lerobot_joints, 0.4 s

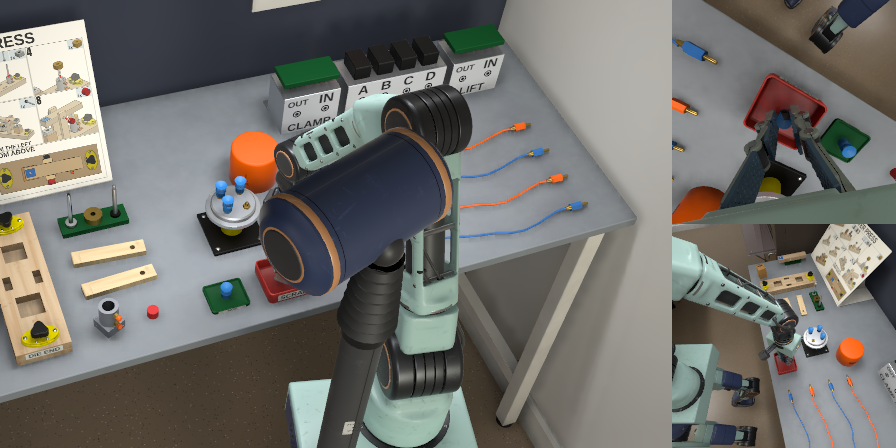R joints -3 18 18 128 -9 35 -30, 373 123 890, 0 0 -100, -85 52 0, 18. Torso joints 329. Base. Camera -798 423 2427, 62 -20 -76, -17 -98 12
{"j1.pos": -3.2, "j2.pos": 17.8, "j3.pos": 18.3, "j4.pos": 128.3, "j5.pos": -9.2, "j6.pos": 35.3, "j7.pos": -30.4, "grip.pos": 13, "t1.pos": 329.4, "forward.pos": 0.0, "left.pos": 0.0, "turn_left.pos": 0.0}

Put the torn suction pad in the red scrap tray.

{"j1.pos": -3.6, "j2.pos": 18.9, "j3.pos": 17.9, "j4.pos": 128.6, "j5.pos": -9.9, "j6.pos": 33.9, "j7.pos": -29.8, "grip.pos": 26, "t1.pos": 329.4, "forward.pos": 0.0, "left.pos": -0.1, "turn_left.pos": 0.0}
